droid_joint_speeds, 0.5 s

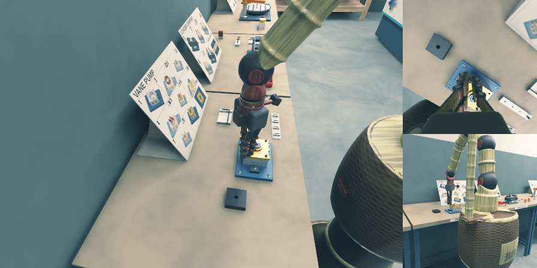R joints 3 9 36 101 0 34 -36, 524 -24 83, 0 0 -100, 54 -84 0, 7. Torso joints 280. Camera 585 487 613, 11 -73 -67, -99 -11 -4

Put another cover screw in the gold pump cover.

[0.02, 0.00, 0.00, 0.00, 0.01, -0.01, 1.52, 1.00, 0.000]
